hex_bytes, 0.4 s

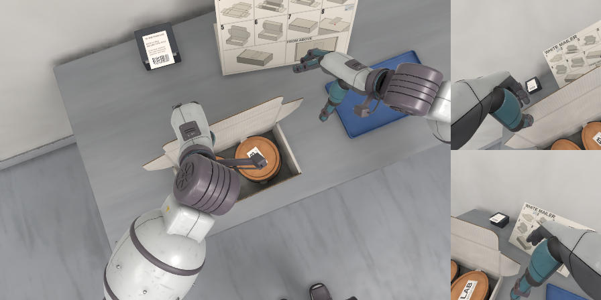R 219 814 298, -31 94 -12, -40 -1 92, 119, tips 22 -11 153, 29 128 154, 6 129 154. L -64 754 179, -4 99 10, 40 11 -91, 28, tips 21 -35 154, 30 -83 155, 6 -83 154. Base. Camera 1079, 0 98 18, 100 0 0

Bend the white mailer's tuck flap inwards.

80080080080080080044E8048B28027FD76280380174C7FF7FA809871800800800E978027B280180084F80180084F801800800800
